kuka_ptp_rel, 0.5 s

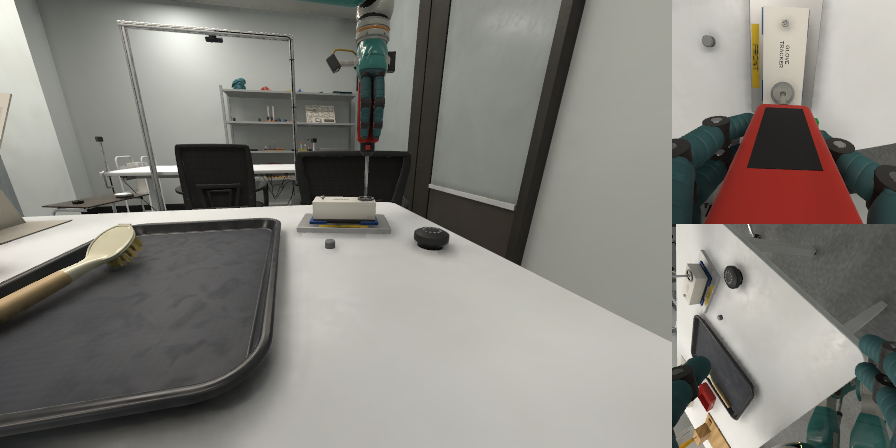R joints 156 117 -117 124 -53 60 -40, 436 -258 960, 23 60 -77, -27 -72 -64, 109, tips 0 -64 145, 12 63 146, -12 62 147. L joints 127 42 -74 41 -86 101 47, 680 171 948, 1 0 -100, 94 33 1, 35, tips 0 25 145, 12 -27 146, -12 -27 146. Torso joints 349. Base. Head 22 17. Camera 176 35 915, 88 36 -29, 38 -93 0

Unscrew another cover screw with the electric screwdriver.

R: PTP_REL {A1 0.03, A2 0.12, A3 0.04, A4 0.10, A5 -0.04, A6 0.05, A7 0.04}
R: GRIP(109.8)
L: PTP_REL {A1 0.42, A2 0.02, A3 0.06, A4 -0.06, A5 0.06, A6 0.41, A7 0.06}
L: GRIP(20.2)
